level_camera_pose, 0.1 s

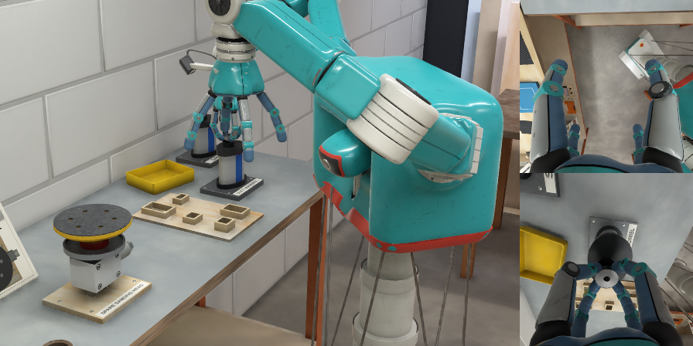R -76 651 1965, 0 100 0, 41 0 -91, 24, tips 0 -18 122, 19 0 123, 0 19 122, -18 0 123. L -32 383 1139, 0 100 0, -28 0 96, 126, tips 0 73 123, 73 0 123, 0 -73 123, -73 0 123. Base. Camera 801, 0 36 93, 100 -1 0
R481663741500600500541500409024t500500500i500500500m500500500r500500500 L492596535500600500472500596126t500500500i500500500m500500500r500500500 B500500500

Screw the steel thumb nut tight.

R481663742499600500495500400009t500526483i463500472m500464473r536500472
